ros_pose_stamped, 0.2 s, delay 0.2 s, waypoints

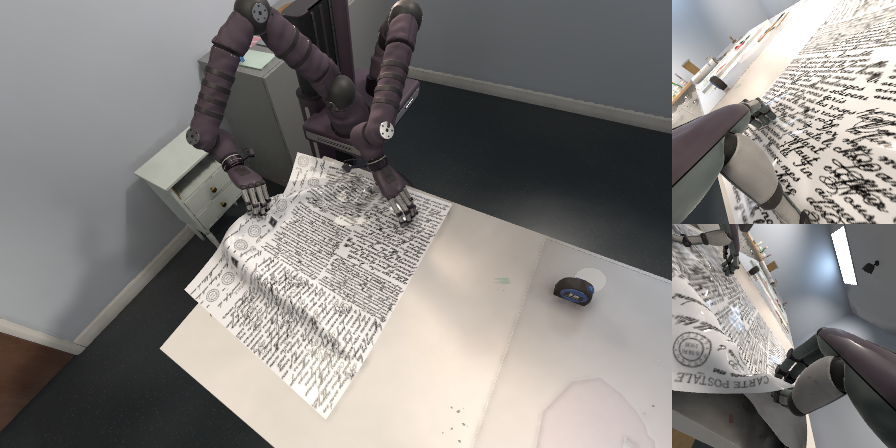R 63 -671 997, 35 -42 -84, 92 0 39, 0, tips 15 38 140, 22 47 141, 5 44 142, -12 42 136, -27 45 121. L 354 -421 893, 2 -1 -100, -90 43 -2, 114, tips 16 48 120, 21 -133 123, 4 -133 123, -12 -134 119, -31 -134 100. Camera 664 -994 1754, -40 42 -81, 83 54 -13
right_pose: {position: {x: 0.0626, y: -0.6712, z: 0.9969}, orientation: {x: 0.706, y: 0.647, z: -0.014, w: 0.286}}
right_gripper: {position: 0.0000}
right_thumb: {thumb_x: 0.0153, thumb_y: 0.0378, thumb_z: 0.1398}
right_index: {index_x: 0.0222, index_y: 0.0472, index_z: 0.1414}
right_middle: {middle_x: 0.0046, middle_y: 0.0445, middle_z: 0.1419}
right_ring: {ring_x: -0.0122, ring_y: 0.0425, ring_z: 0.1360}
right_little: {little_x: -0.0273, little_y: 0.0446, little_z: 0.1210}
left_pose: {position: {x: 0.3542, y: -0.4207, z: 0.8934}, orientation: {x: -0.534, y: 0.845, z: -0.008, w: 0.006}}
left_gripper: {position: 0.1142}
left_thumb: {thumb_x: 0.0155, thumb_y: 0.0480, thumb_z: 0.1200}
left_index: {index_x: 0.0211, index_y: -0.1332, index_z: 0.1232}
left_middle: {middle_x: 0.0041, middle_y: -0.1334, middle_z: 0.1231}
left_ring: {ring_x: -0.0123, ring_y: -0.1341, ring_z: 0.1190}
left_little: {little_x: -0.0313, little_y: -0.1336, little_z: 0.1001}

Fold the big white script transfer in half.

right_pose: {position: {x: 0.0405, y: -0.6711, z: 0.9714}, orientation: {x: 0.701, y: 0.603, z: 0.081, w: 0.372}}
right_thumb: {thumb_x: 0.0170, thumb_y: 0.0589, thumb_z: 0.1319}
right_index: {index_x: 0.0198, index_y: 0.0354, index_z: 0.1357}
right_middle: {middle_x: 0.0044, middle_y: 0.0370, middle_z: 0.1378}
right_ring: {ring_x: -0.0122, ring_y: 0.0426, ring_z: 0.1360}
left_pose: {position: {x: 0.3538, y: -0.4206, z: 0.8896}, orientation: {x: -0.536, y: 0.844, z: -0.006, w: 0.005}}
left_thumb: {thumb_x: 0.0172, thumb_y: 0.0477, thumb_z: 0.1204}
left_index: {index_x: 0.0211, index_y: -0.1333, index_z: 0.1231}
left_middle: {middle_x: 0.0032, middle_y: -0.1329, middle_z: 0.1243}
left_ring: {ring_x: -0.0123, ring_y: -0.1338, ring_z: 0.1183}
left_little: {little_x: -0.0314, little_y: -0.1338, little_z: 0.0999}
